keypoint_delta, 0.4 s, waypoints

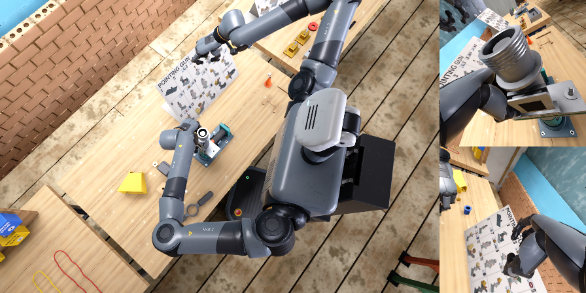R -54 968 665, -1 100 0, -100 -1 -6, 16, tips 17 24 108, 26 68 109, 6 44 75, -13 40 66. L -108 1120 396, 8 100 -3, -34 0 -94, 18, tips 17 -29 124, 25 -63 125, 6 -64 125, -13 -41 66. Base. Camera 1302, 0 96 29, 100 0 0

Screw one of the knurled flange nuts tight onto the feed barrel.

R500500500495500499504500500t500500500i500500500m500500500r500500499 L500500501503501515494501481t503471488i499514494m500514493r500500497 B500500500
